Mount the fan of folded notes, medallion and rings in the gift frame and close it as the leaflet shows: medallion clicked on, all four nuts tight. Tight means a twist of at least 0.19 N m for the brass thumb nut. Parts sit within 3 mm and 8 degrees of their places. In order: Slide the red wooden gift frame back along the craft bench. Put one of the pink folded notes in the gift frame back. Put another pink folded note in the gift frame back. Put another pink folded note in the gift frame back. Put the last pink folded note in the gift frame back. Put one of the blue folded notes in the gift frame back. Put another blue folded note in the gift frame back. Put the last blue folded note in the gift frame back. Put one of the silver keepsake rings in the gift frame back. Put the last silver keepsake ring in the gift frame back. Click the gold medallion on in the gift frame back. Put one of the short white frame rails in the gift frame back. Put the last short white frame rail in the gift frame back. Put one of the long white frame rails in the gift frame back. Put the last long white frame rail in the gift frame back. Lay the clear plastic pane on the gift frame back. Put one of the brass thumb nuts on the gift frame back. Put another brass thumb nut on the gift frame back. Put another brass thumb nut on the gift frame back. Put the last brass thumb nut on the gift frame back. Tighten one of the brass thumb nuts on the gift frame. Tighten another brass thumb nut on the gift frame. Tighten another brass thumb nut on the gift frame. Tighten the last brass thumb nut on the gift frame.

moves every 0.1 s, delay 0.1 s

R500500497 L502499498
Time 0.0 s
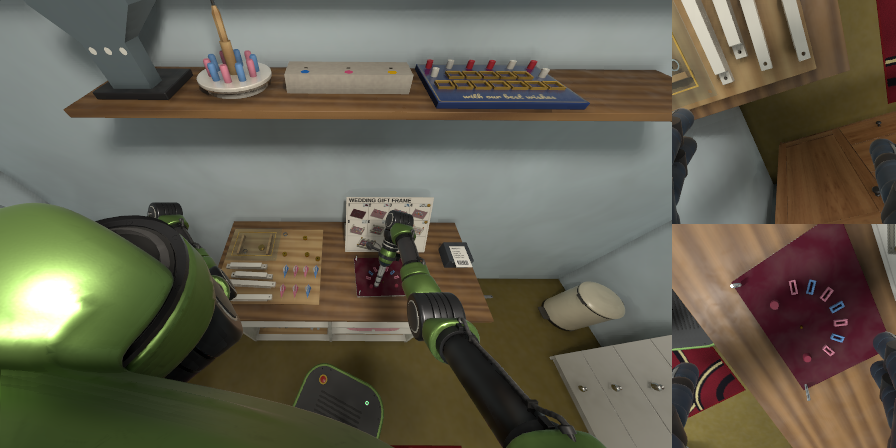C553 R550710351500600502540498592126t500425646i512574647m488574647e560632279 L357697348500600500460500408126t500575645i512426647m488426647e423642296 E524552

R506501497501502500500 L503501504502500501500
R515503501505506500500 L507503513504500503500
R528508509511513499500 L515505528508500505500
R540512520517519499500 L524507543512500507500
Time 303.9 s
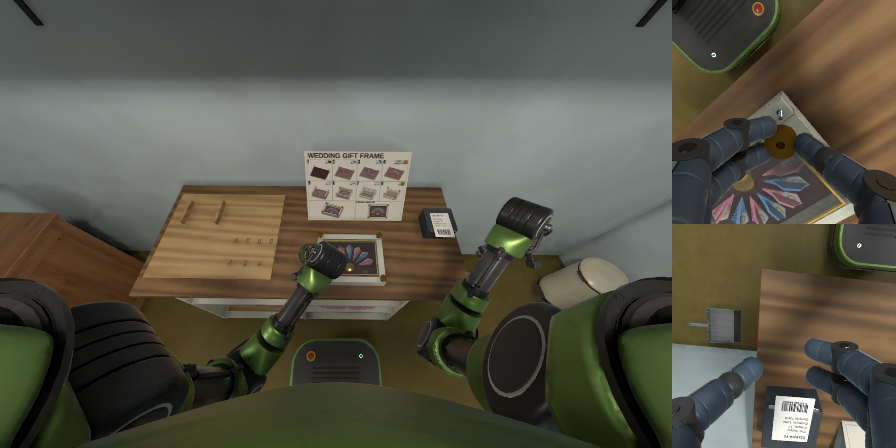C558 R620657317500600499402500481031t500475645i512524647m488524646e567655255 L485686315500600501430500571014t500515644i512486646m488484646e445657236 E500557

L499504498
L499510498
L499515498
L499518498
L499518498
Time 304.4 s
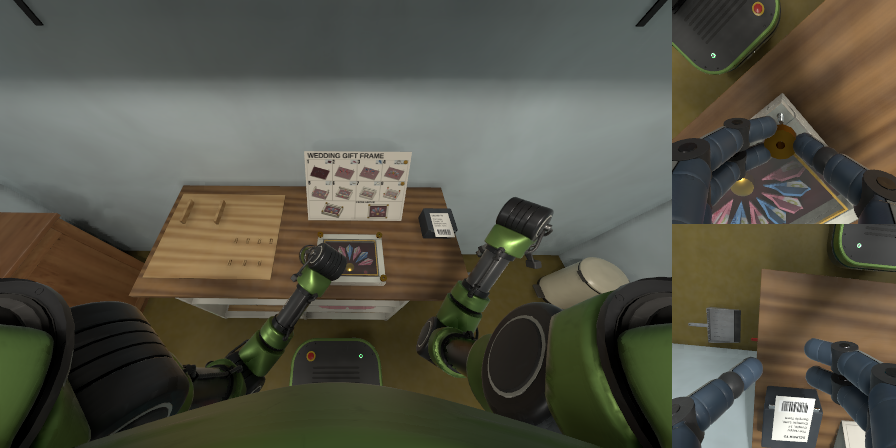C558 R620657317500600499402500481031t500475645i512524647m488524646e567655255 L484689315500600501430500571014t500515644i512486646m488484646e444657235 E500557

L499518498500500500500
L499517497
L499515498t500488495m500514494
L499511498
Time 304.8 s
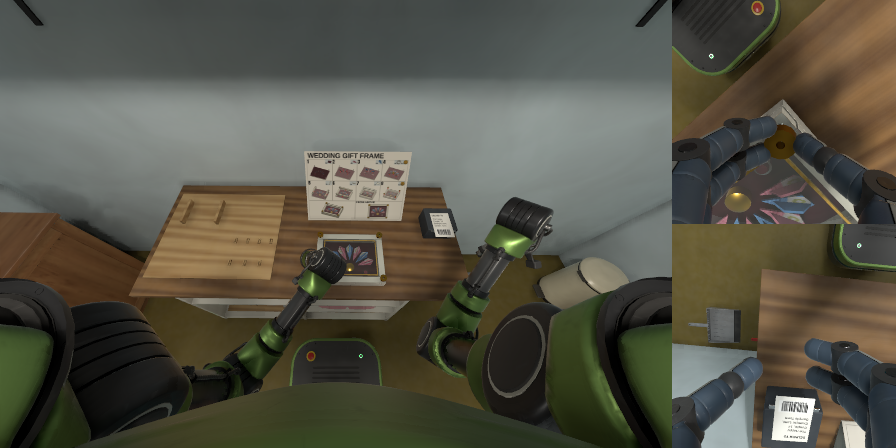C558 R620657317500600499402500481031t500475645i512524647m488524646e567655255 L484695314500600500430500571014t500515644i512486646m488484646e443657234 E500557

L499508499
hold
Li500509497m500512496
hold
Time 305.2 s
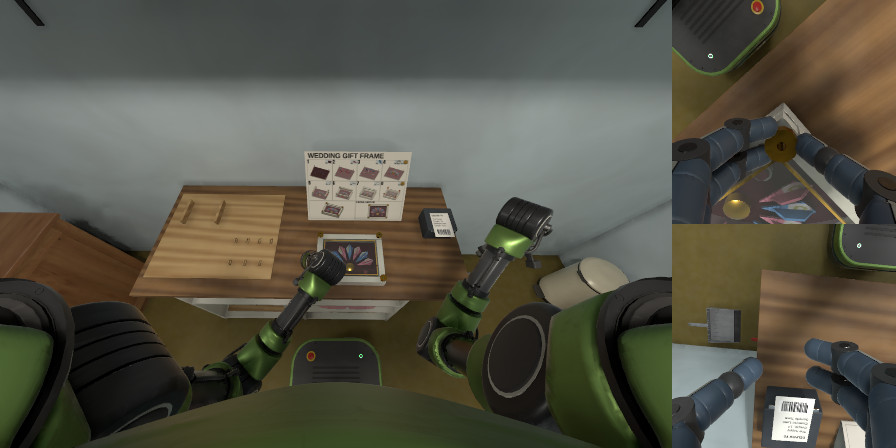C558 R620657317500600499402500481031t500475645i512524647m488524646e567656256 L484696315500600501430500571013t500516644i512487645m488485645e443657234 E500557

hold
L499499499
L499494499
L500493500
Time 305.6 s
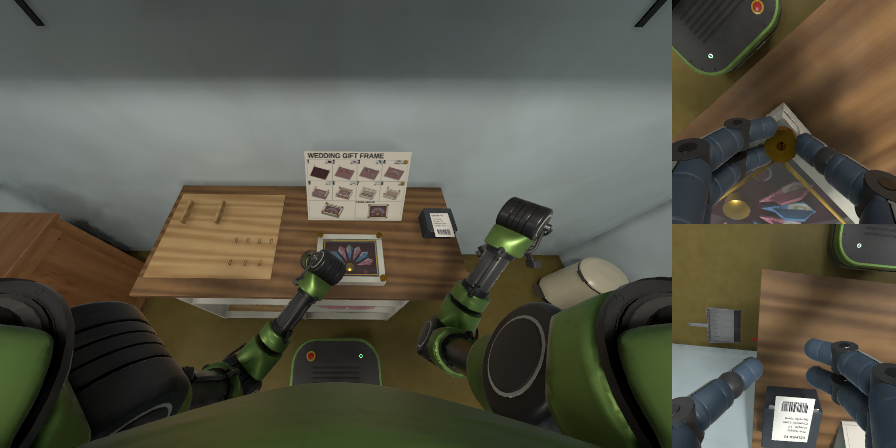C558 R620657317500600499402500481031t500475645i512524647m488524646e567655256 L484696314500600501430500571013t500516644i512486645m488484645e443657234 E500557

hold
L500500500
L500505499
L499508499
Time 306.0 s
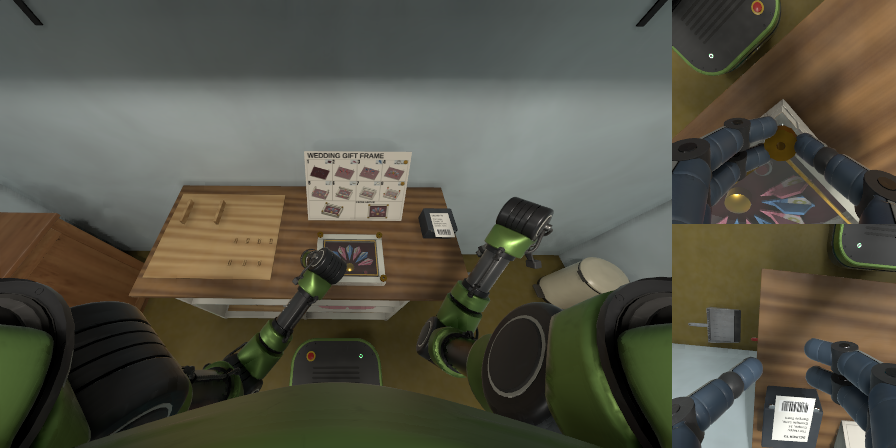C558 R620657317500600499402500481031t500475645i512524647m488524646e567655255 L485694315500600501430500571013t500516644i512486646m488484646e443657234 E500557

L499509499
L499507499
hold
hold
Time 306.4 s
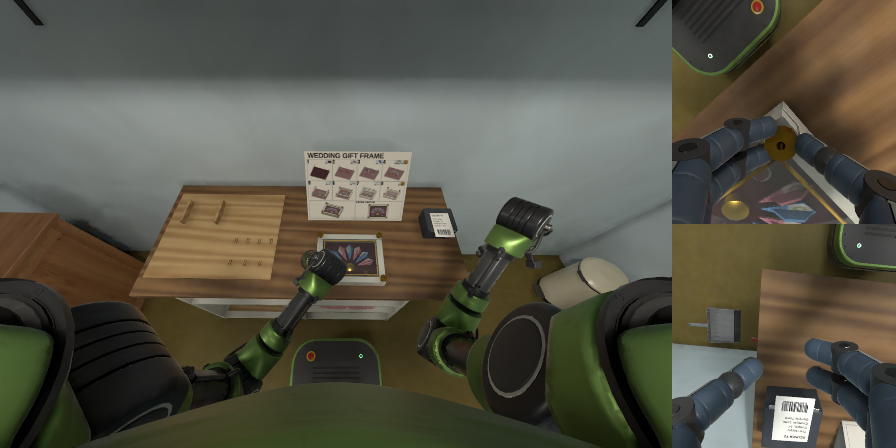C558 R620657317500600499402500481031t500475645i512524647m488524646e567655255 L485697315500600500430500571013t500516644i512486646m488484646e443657234 E500557

hold
Lt500491497i500507497m500509497
Lt500497499i500503499m500503499
Lt500501500i500499500m500499500
Lt500502500i500498500m500498500
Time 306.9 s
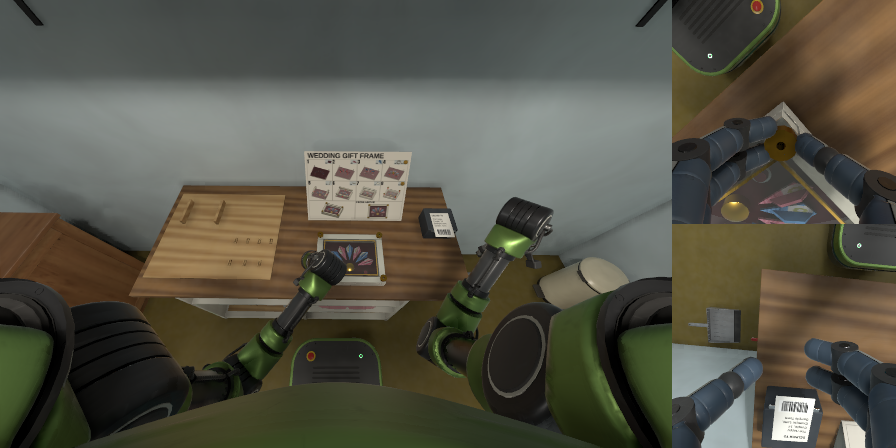C558 R620657317500600499402500481031t500475645i512524647m488524646e567655255 L485697315500600501430500571014t500516644i512486646m488484646e443657234 E500557

Lt500503500i500497500m500497500
Lt500504500i500496500m500496500
Lt500508500i500490500m500492500
Lt500506501i500491501
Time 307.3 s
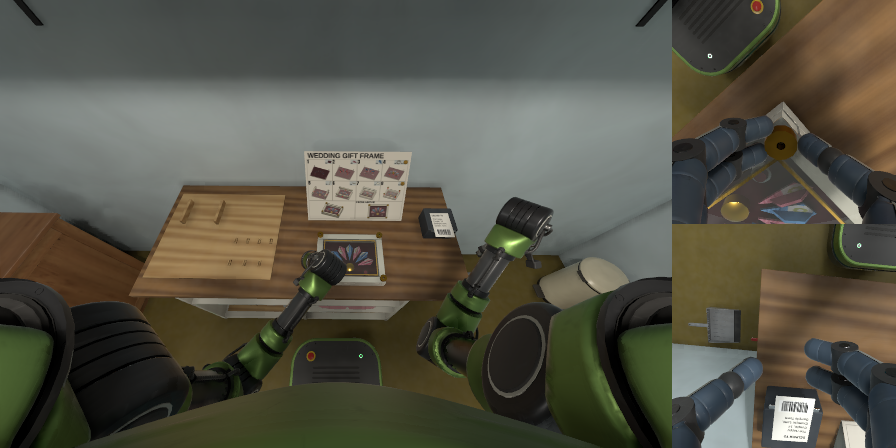C558 R620657317500600499402500481031t500475645i512524647m488524646e567655255 L485697315500600501430500571023t500521644i512482646m488480646e443657234 E500557

Lt500505501
hold
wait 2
L499498499
L499487499
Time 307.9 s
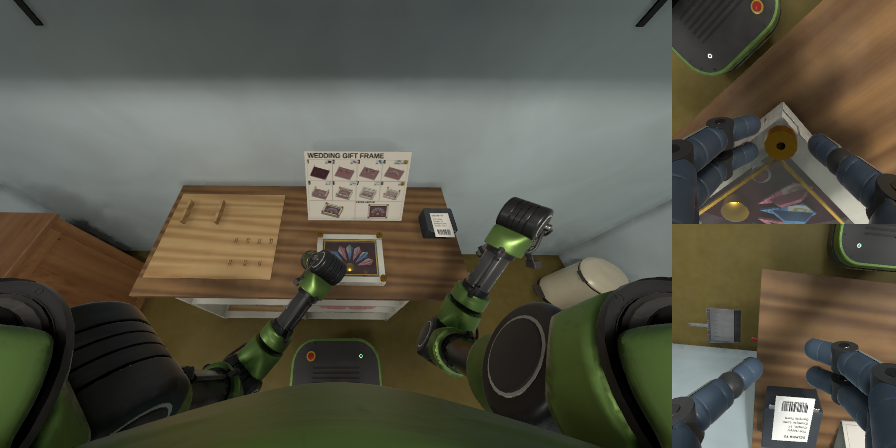C558 R620657317500600499402500481031t500475645i512524647m488524646e567655255 L485697315500600501430500571036t500527645i512474647m488474646e443657234 E500557

L499474500500499500500
L498463504500497500500
L497460511500495500500
L492465530500490500500
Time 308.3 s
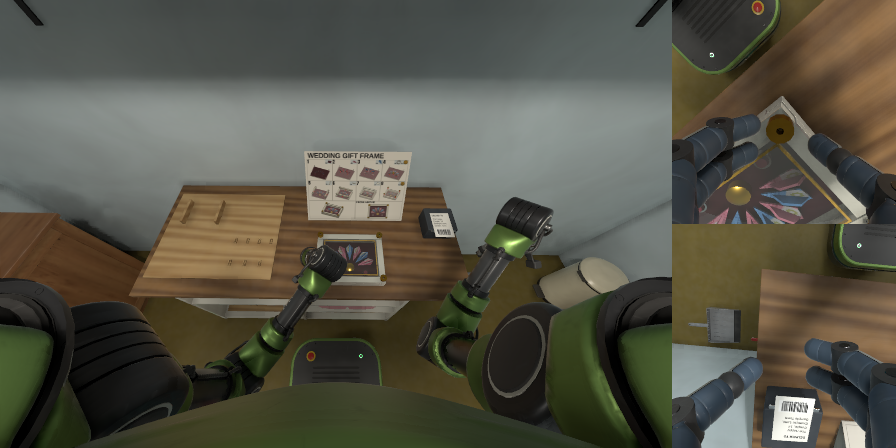C558 R620657317500600499402500481031t500475645i512524647m488524646e567655255 L484688316500600501429500570036t500527645i512474647m488474646e446657238 E500557

L487475550499486500500
L483487567499483500500
L481494576500482500500
L480498577501483501500
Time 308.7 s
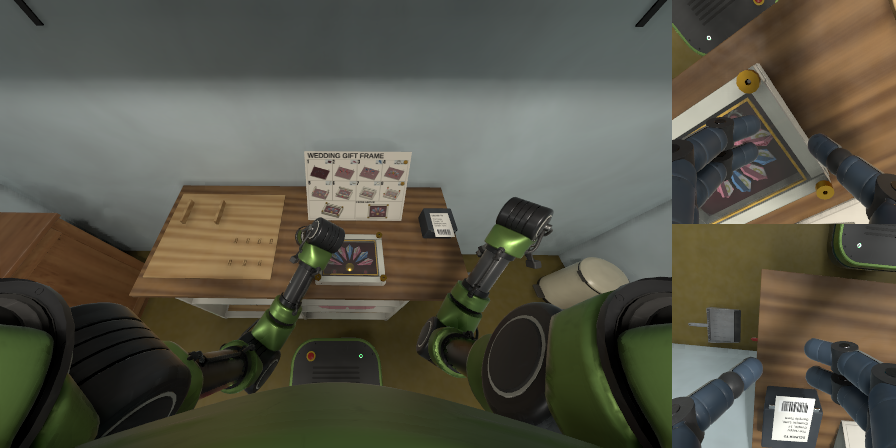C558 R620657317500600499402500481031t500475645i512524647m488524646e567655255 L480680333501600499418501557036t500527645i512474647m488474646e456655255 E500557

L480500571501486501500
L484504555
L489508536501496500500
L495508518
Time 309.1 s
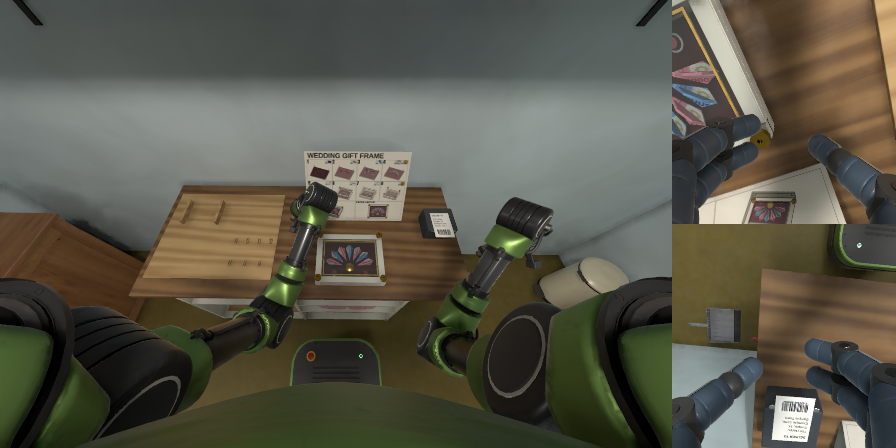C558 R619657317500600499402500481031t500475645i512524647m488524646e567655255 L474680356500600499410500544036t500527645i512474647m488474646e459650271 E500557

hold
hold
hold
hold
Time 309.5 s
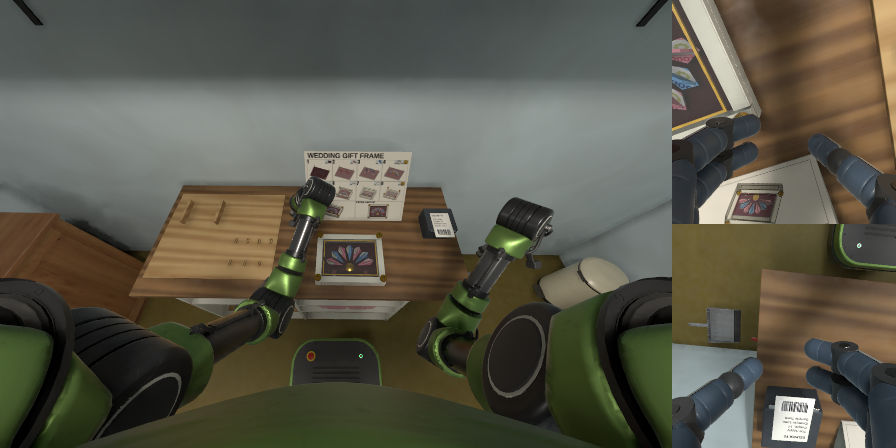C558 R620657317500600499402500481031t500475645i512524647m488524646e567655255 L474681360500600500410500544036t500527645i512474647m488474646e460650273 E500557

B499496499
B498485496
L500500498 B496474494
B495470493
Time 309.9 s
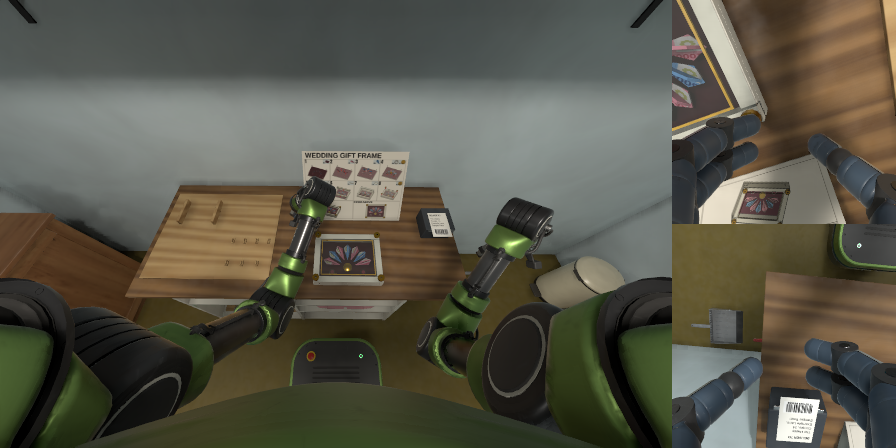C559 R621656316500600499402500481031t500475645i512524647m488524646e570655254 L475682359501600500410501544036t500527645i512474647m488474646e463650272 E500557

B496477494
B499489497
hold
hold
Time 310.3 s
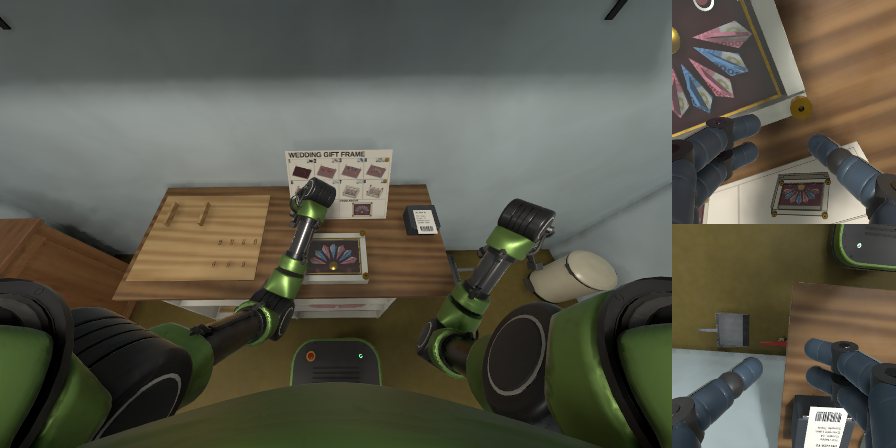C559 R619657315499600499402499481031t500475645i512524647m488524646e565656253 L472681358499600500410499544036t500527645i512474647m488474646e457650270 E500557

hold
hold
hold
hold
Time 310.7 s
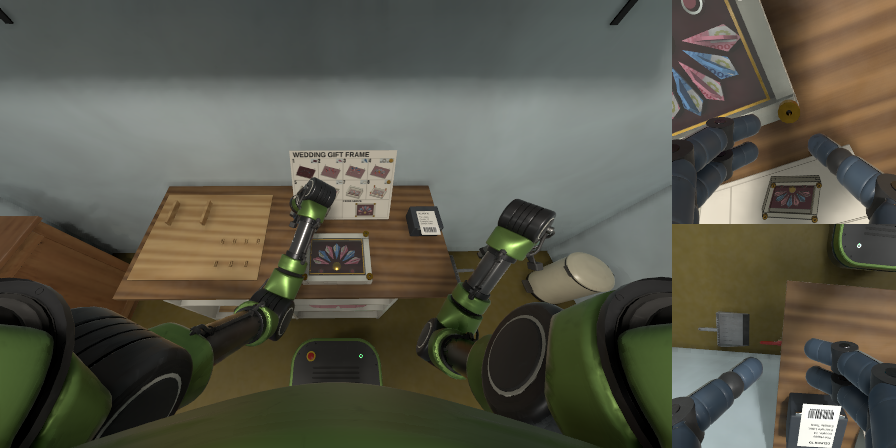C559 R620657315500600499402500481031t500475645i512524647m488524646e568656253 L475681358500600500410500544036t500527645i512474647m488474646e461650270 E500557

hold
hold
hold
hold
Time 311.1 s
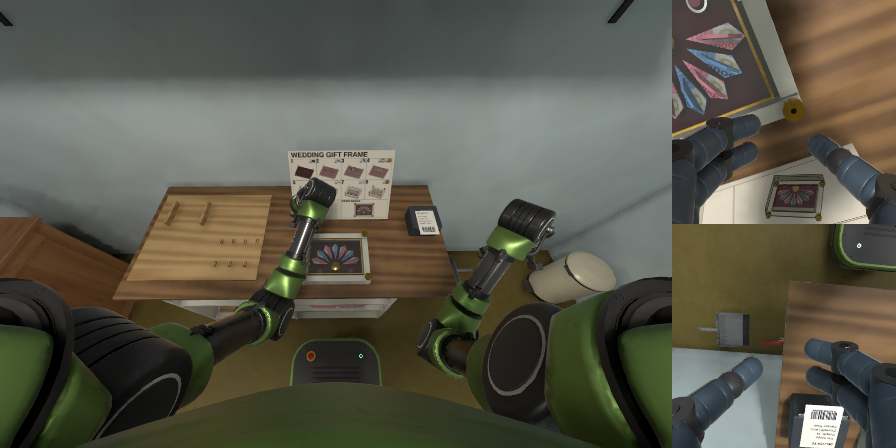C559 R620657315500600499402500481031t500475645i512524647m488524646e568656253 L474681358500600500410500544036t500527645i512474647m488474646e461650270 E500557

hold
hold
R500498498 L500498498
R499492499e503490508 L499492498e502488510
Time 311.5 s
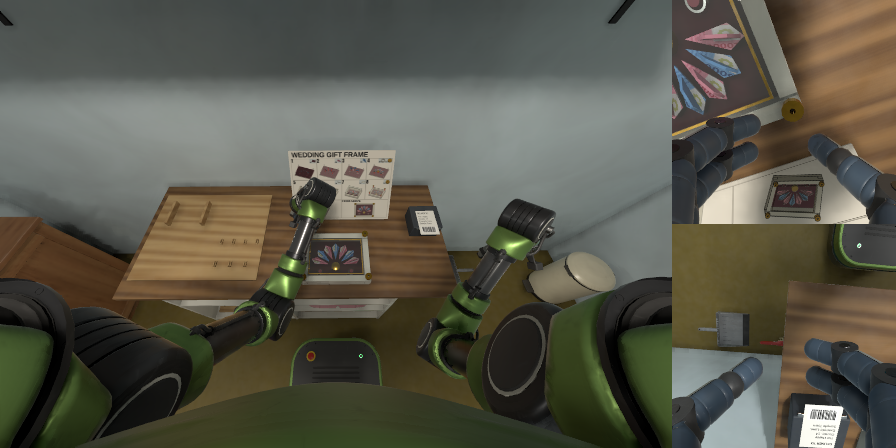C559 R620657315500600499402500481031t500475645i512524647m488524646e568656253 L474681358500600500410500544036t500527645i512474647m488474646e460650270 E500557

R499484499e503482508 L499484498e502480510
R500477499e503475508 L499476499e502472510
R500471498e504472510 L500471498e503470511
R500470498e504472511 L500470498e503469511
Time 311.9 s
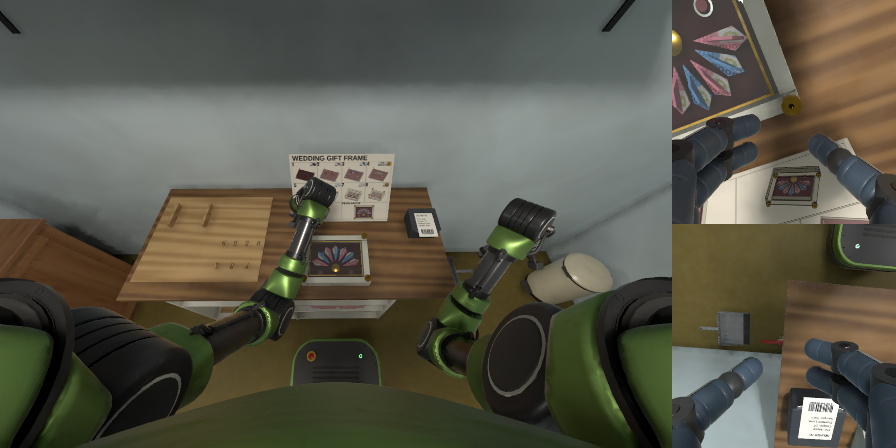C559 R620656315500600499402500481031t500475645i512524647m488524646e568655253 L474680358500600500410500544036t500527645i512474647m488474646e461650270 E500557

R500472498e504472510 L500472499e503470511
R500474498e503473509 L500474499e502470511
R500475499e503473508 L499475499e502470510
R500476499e502472508 L499476498e502470510
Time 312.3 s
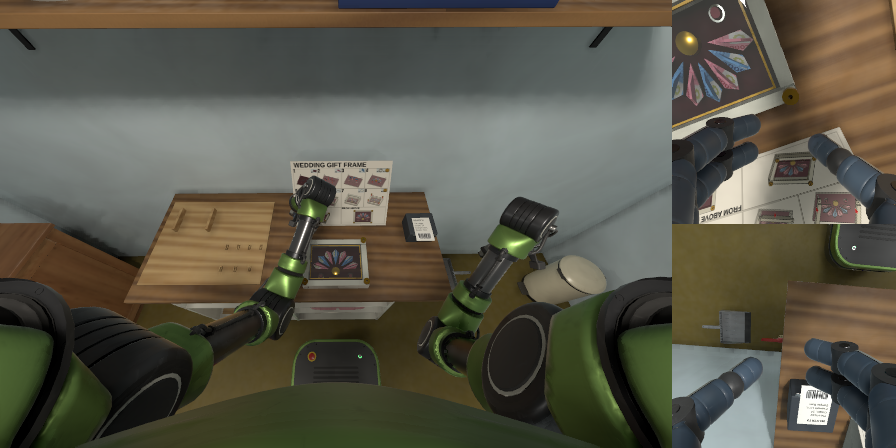C559 R620655315500600499402500481031t500475645i512524647m488524646e568655254 L474679358500600500410500544036t500527645i512474647m488474646e461650270 E500557

R500475498e502472508 L499475498e502470510
R500475498e503472508 L500475498e502470510
R500475498e503472508 L500474499e502470511
R500476499e503473508 L500476499e502470511
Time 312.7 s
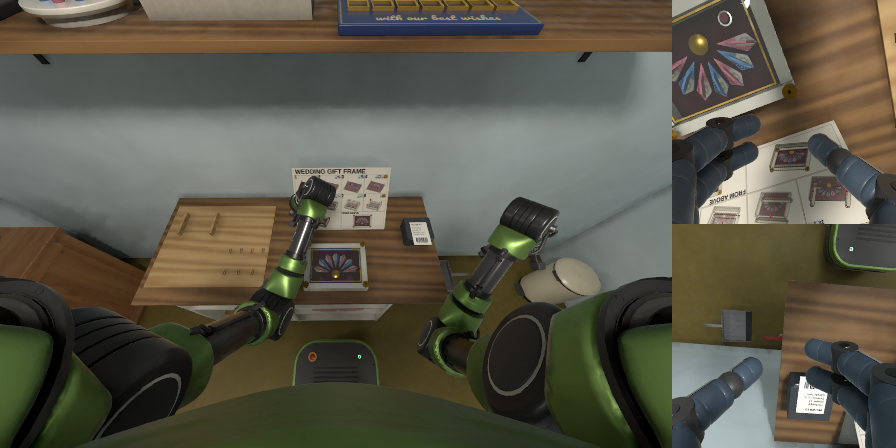C559 R620655315500600499402500481031t500475645i512524647m488524646e568655253 L474680358500600500410500544036t500527645i512474647m488474646e460650270 E500557

R500478499e502473507 L500478499e502470510
R500483498e500475504 L500483498e502472509
R499490498e501483505
hold
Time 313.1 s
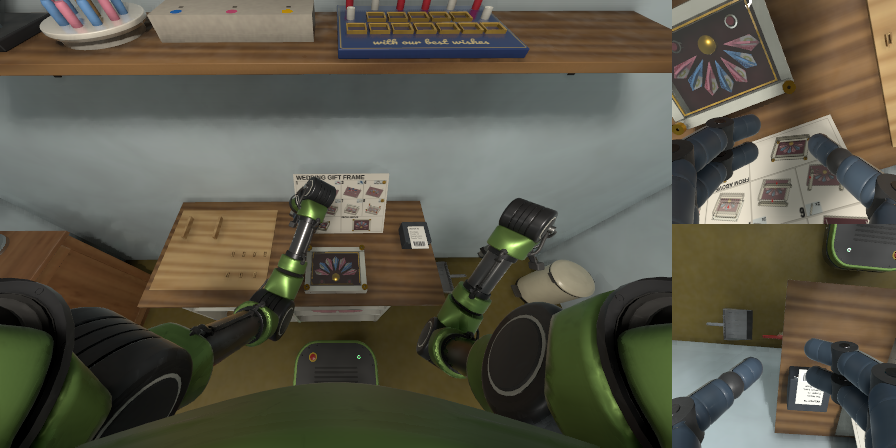C559 R620656315500600499402500481031t500475645i512524647m488524646e568656252 L474681358500600500410500544036t500527645i512474647m488474646e460650269 E500557

hold
hold
R488508505500497500500t500497500i500503500m500503500 L499505499501489500500t500501500i500499500
R474517512500492500500 L498511499503476499500
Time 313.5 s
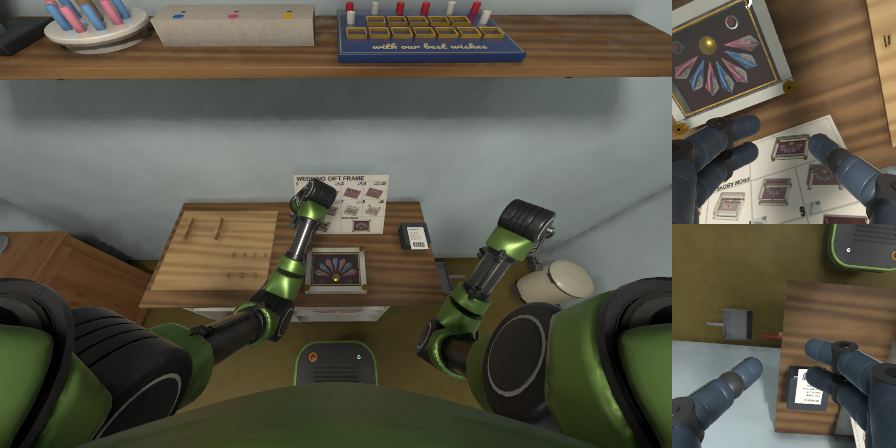C559 R619657315500600499402500481032t500474645i512524647m488524646e567656252 L474682358500600500409500541036t500527645i512474647m488474646e460650270 E500557

R455529520500485500500i500503500m500503500 L497518498511463494500
R442536526500479501500 L496522497519455489500
R434541529500473501500 L495523495524449483500
R431542531501469502500 L495521495524447479500
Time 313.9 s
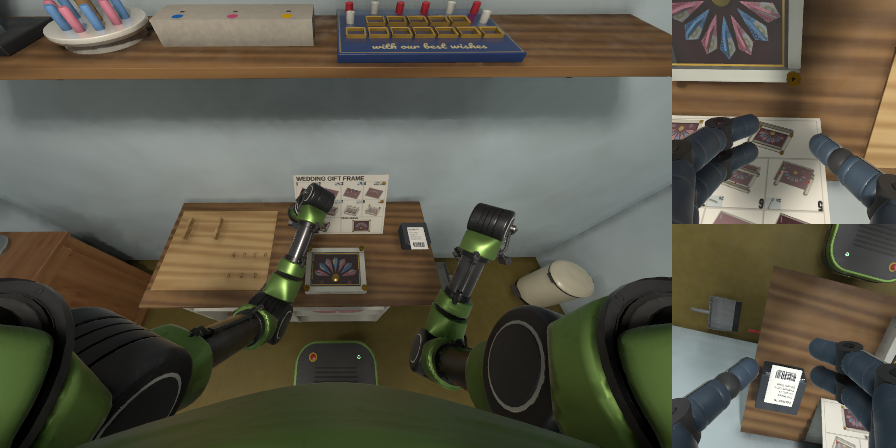C559 R601668324500600498409499459037t500472645i512527647m488527646e561657245 L474689358507598520401508493037t500528645i512473647m488474646e458652265 E500557

R431543531501465502500 L496518496520446475500
R431543532500463502500 L497516497515445472500
R431544533500462502500 L498514498509444470500
R431544533500461502500 L498513498504444470500
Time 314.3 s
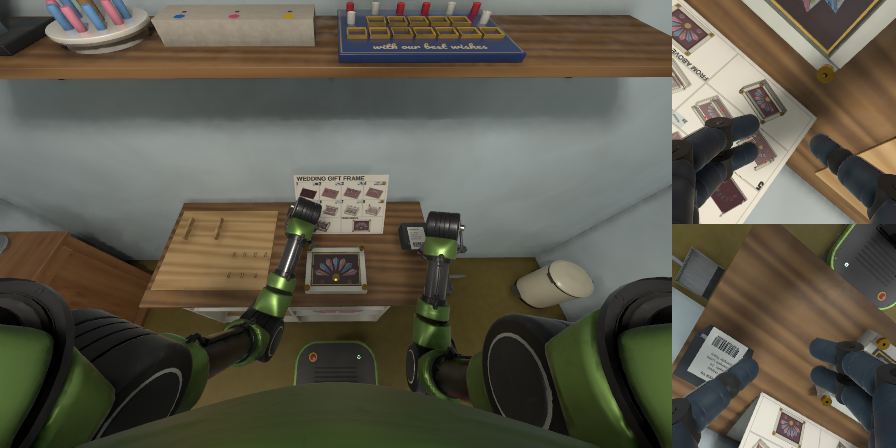C559 R578683336500600497434498425038t500472645i512527647m488527646e558657241 L473695358514587547433543440037t500528645i512473647m488474646e454655258 E500557

R431544533500461502500 L499512499499443471500
R430543533500462502500 L499512498493443472500
R430543533501465502500 L499512499487443474500
R431544533501468502500 L499511500482444476500
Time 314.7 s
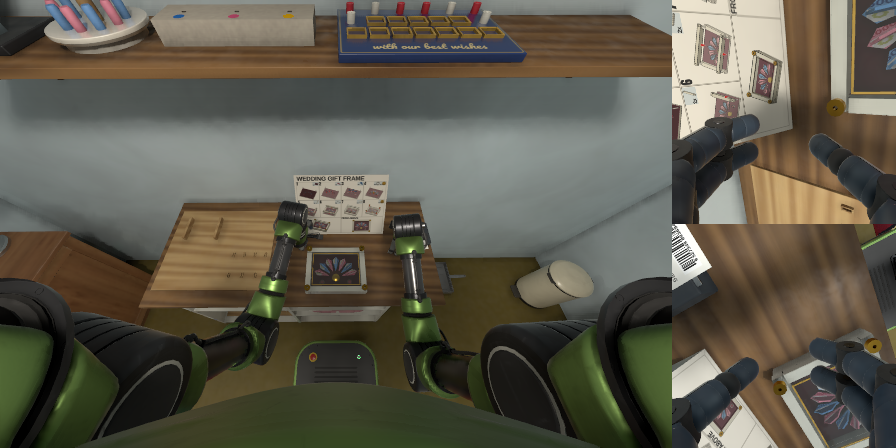C559 R554698348500600495474496404038t500472645i512527647m488527646e557657245 L473699358508586551502550414037t500528645i512473647m488474646e452655258 E500557

R435546531501472502500 L499512501477445480500
R442548528500477501500 L499512501474445483500
R459546519500485501500 L499513501473444487500
R476540511 L499514500473443491500
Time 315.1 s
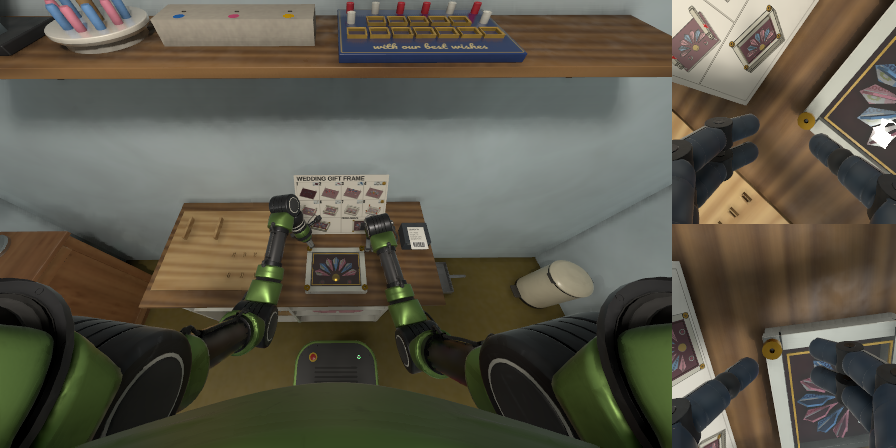C559 R533715357501600495503495400038t500472645i512527647m488527646e554655255 L472703358501596527567519428037t500528645i512473647m488474646e451652267 E500557

R491526503 L500515499478441494500
R498513500 L500515498483439496500
L500516498490437498500
L500517498494437499500
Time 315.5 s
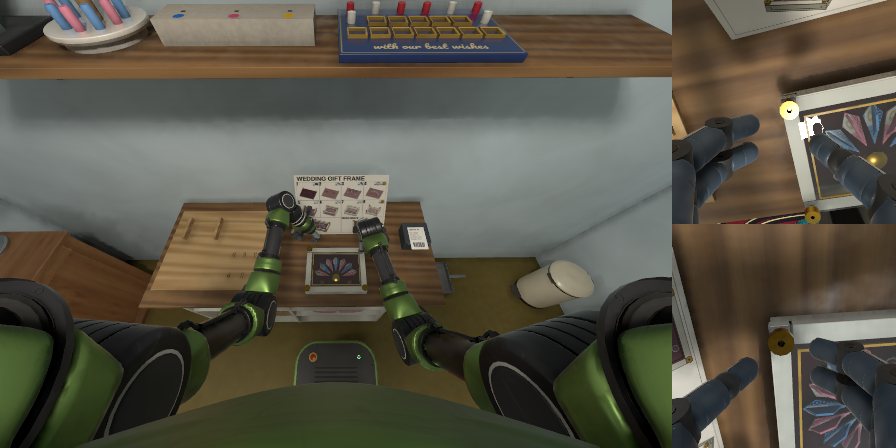C559 R531721358500600495505495400038t500472645i512527647m488527646e553655256 L472709358497600502599503489037t500528645i512473647m488474646e450651269 E500557

L499518498498436500500
R500500499 L499519499500436501500
L500520499501437501500
L500520499501441501500
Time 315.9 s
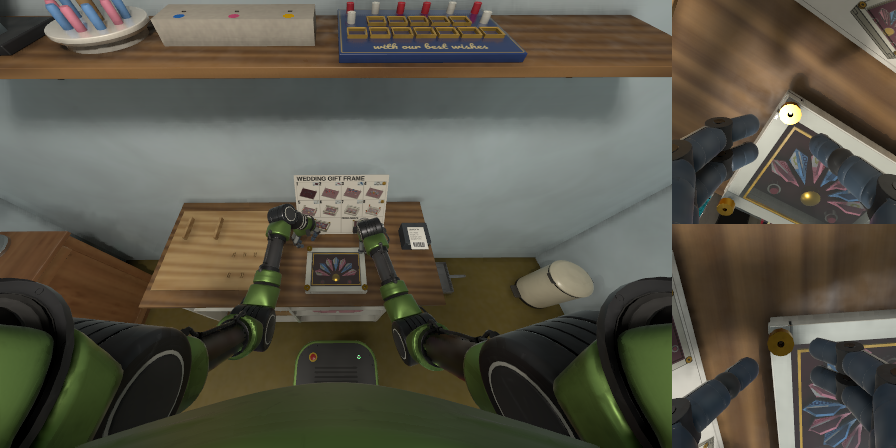C559 R531721359500600495505495400038t500472645i512527647m488527646e553655257 L471715358497600496579505562037t500528645i512473647m488474646e450654260 E500557

L501518499502451501500
L501515499502463501500
L501510499502478501500
hold
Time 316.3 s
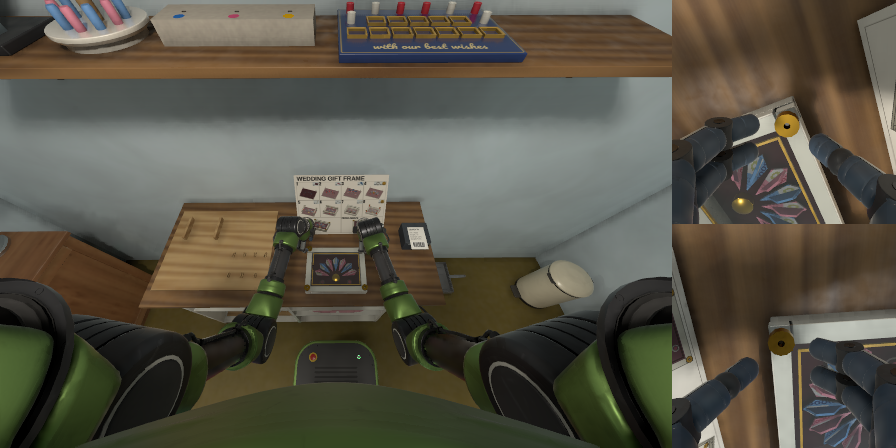C559 R531721359500600495505495400038t500472645i512527647m488527646e553655257 L471721358499600496540505592037t500528645i512473647m488474646e451655256 E500557

hold
hold
L501500498500500500500
hold
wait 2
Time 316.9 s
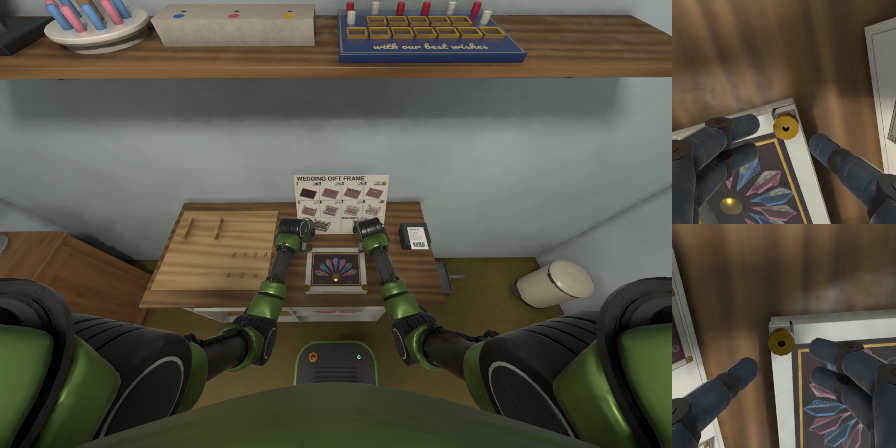C559 R531721359500600495505495400038t500472645i512527647m488527646e553655257 L471721358499600496537504593037t500528645i512473647m488474646e451655256 E500557

hold
R502500499 L501500498
hold
hold
R501501498
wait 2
R502510500501496500500 L502511499500496500500
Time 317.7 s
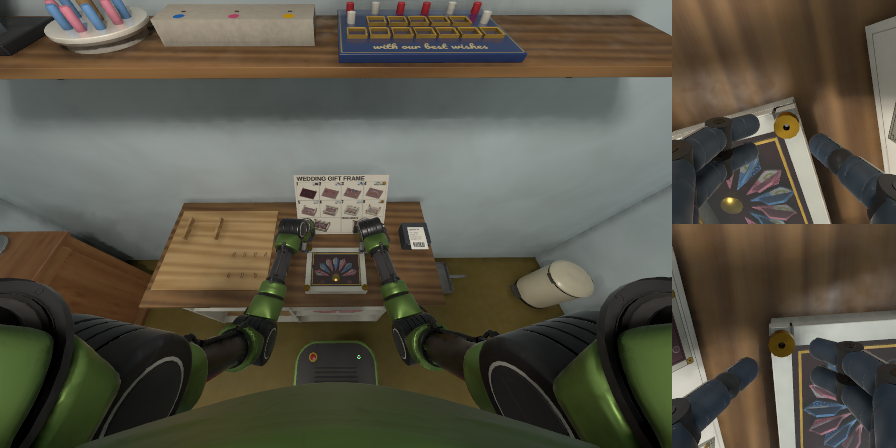C559 R531721359500600495505495400038t500472645i512527647m488527646e553655257 L471721358499600496537504593037t500528645i512473647m488474646e451655256 E500557

R504520501501493500500 L503522499500492500500
R504524501501493500500 L503526499500493500500
R503520500 L502521499
R501512499 L501513498
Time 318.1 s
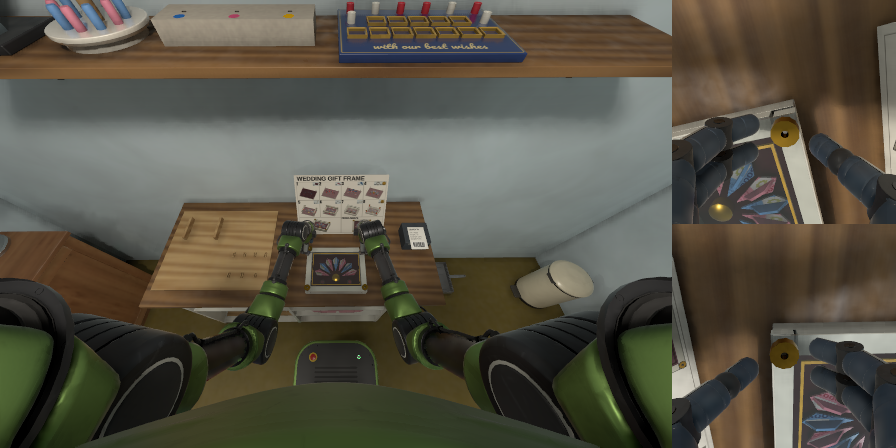C559 R532727359501600496511496401038t500472645i512527647m488527646e553655258 L472728358499600496531505595037t500528645i512473647m488474646e452655257 E500557

hold
hold
hold
hold
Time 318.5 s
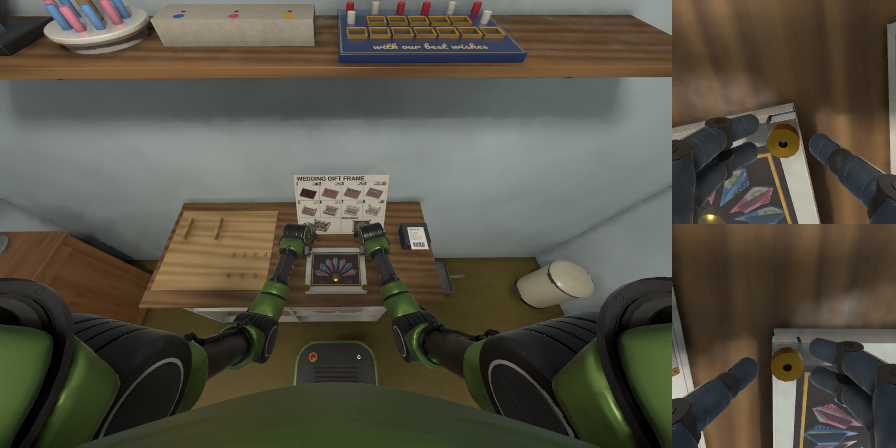C559 R532729359501600496512496401038t500472645i512527647m488527646e553655258 L472730358499600496531504595037t500528645i512473647m488474646e452655257 E500557

Rt500504500i500495500m500496500 Lt500496500i500504500m500503500
Rt500512500i500488500m500488500 Lt500488500i500512500m500511500
Rt500512500i500488500 Li500512500
Rt500502500i500498500m500499500 Lt500496500i500503500
